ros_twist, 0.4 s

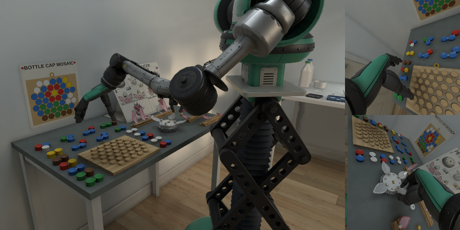R 256 -324 91, 7 5 -100, 98 17 8, 9, tips 15 30 124, 15 64 126, 7 44 74, -10 40 66, -21 39 59. L 549 13 166, 0 0 -100, -100 0 0, 96, tips 15 12 123, 21 -106 124, 4 -106 125, -13 -107 122, -28 -104 102. Base. Camera 279 882 476, 0 -95 -32, -100 0 1

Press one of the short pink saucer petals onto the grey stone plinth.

right_twist: {linear: {x: -0.058, y: -0.085, z: -0.002}, angular: {x: 0.00, y: 0.05, z: 0.71}}
right_gripper: {position: 0.009}
right_thumb: {thumb_x: 0.000, thumb_y: 0.000, thumb_z: 0.000}
right_index: {index_x: 0.000, index_y: 0.000, index_z: 0.000}
right_middle: {middle_x: 0.000, middle_y: 0.000, middle_z: 0.000}
right_ring: {ring_x: 0.000, ring_y: 0.000, ring_z: 0.000}
right_little: {little_x: 0.000, little_y: 0.000, little_z: 0.000}
left_twist: {linear: {x: 0.000, y: 0.000, z: 0.000}, angular: {x: 0.00, y: 0.00, z: 0.00}}
left_gripper: {position: 0.096}
left_thumb: {thumb_x: 0.000, thumb_y: 0.000, thumb_z: 0.000}
left_index: {index_x: 0.000, index_y: 0.000, index_z: 0.000}
left_middle: {middle_x: 0.000, middle_y: 0.000, middle_z: 0.000}
left_ring: {ring_x: 0.000, ring_y: 0.000, ring_z: 0.000}
left_little: {little_x: 0.000, little_y: 0.000, little_z: 0.000}
cmd_vel: {linear: {x: 0.000, y: 0.000}, angular: {z: 0.000}}
